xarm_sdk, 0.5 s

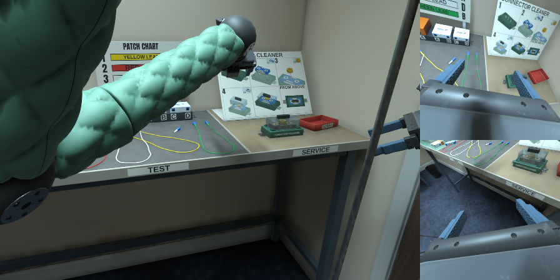R 499 -137 95, 49 70 -51, 84 -53 8, 110. L 728 198 232, 87 -6 -49, -2 -100 7, 107. Base. Camera -96 322 341, 93 -8 -36, -8 -100 1
right.set_servo_cartesian([499.3, -137.4, 95.2, 171.5, -59.0, 64.9])
right.set_gripper_position(850)
left.set_servo_cartesian([727.7, 197.7, 232.0, 172.0, -60.2, 5.6])
left.set_gripper_position(827)
base.move(0.0, 0.0, 0.0)

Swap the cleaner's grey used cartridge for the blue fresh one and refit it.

right.set_servo_cartesian([499.0, -137.8, 95.5, 171.5, -59.1, 64.9])
left.set_servo_cartesian([779.0, 86.2, 214.2, 173.8, -52.8, 7.5])
left.set_gripper_position(804)
